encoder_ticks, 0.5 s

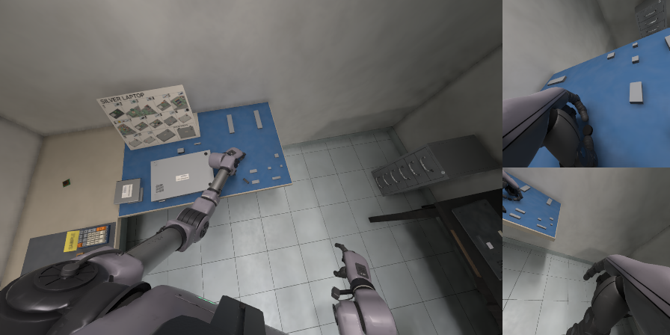R joints -52 28 136 1 -47 27, 231 -330 978, 0 0 -100, 100 0 0, 56, tips 15 -2 124, 25 95 126, 5 44 74, -11 40 66, -27 38 60. L joints 18 -2 56 15 -38 -27, 558 216 803, 2 -1 -100, -95 30 -3, 13, tips 15 -26 108, 23 -66 110, 5 -44 74, -11 -40 66, -27 -38 59. Torso joints 623. Base. Head 19 69. Camera 213 18 1710, 34 12 -93, 32 -95 0
1455,2362,3593,2055,1518,2357,56,15,-2,124,25,95,126,5,44,74,-11,40,66,-27,38,60,2249,2026,2689,2219,1615,1745,13,15,-26,108,23,-66,110,5,-44,74,-11,-40,66,-27,-38,59,623,0,0,2048,2262,2830

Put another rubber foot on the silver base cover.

1455,2362,3593,2055,1518,2357,56,15,-1,125,25,95,126,5,43,74,-11,40,66,-27,38,59,2249,2026,2689,2219,1615,1745,3,15,-32,108,21,-56,110,5,-44,74,-11,-40,66,-27,-38,59,623,0,0,2048,2262,2830
